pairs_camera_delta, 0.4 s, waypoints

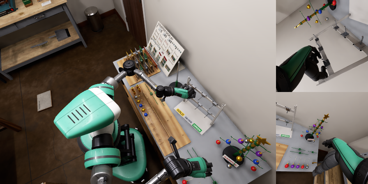R 254 335 779, 13 50 86, 98 -17 -5, 96, tips 15 -12 123, 21 106 124, 4 106 125, -13 107 122, -28 104 102. L 358 -26 1132, 78 -51 37, -63 -64 45, 17, tips 17 -24 106, 17 -70 108, 6 -43 74, -10 -40 66, -21 -39 59. Base. Camera 1301, -13 -50 -86

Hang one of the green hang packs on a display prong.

L: position x=-30 y=+20 z=-14 grip=+1 thumb thumb_x=+0 thumb_y=+0 thumb_z=+0 index index_x=+0 index_y=+0 index_z=+0 middle middle_x=+0 middle_y=-1 middle_z=+0 ring ring_x=+0 ring_y=+0 ring_z=+0 little little_x=-1 little_y=+0 little_z=+0
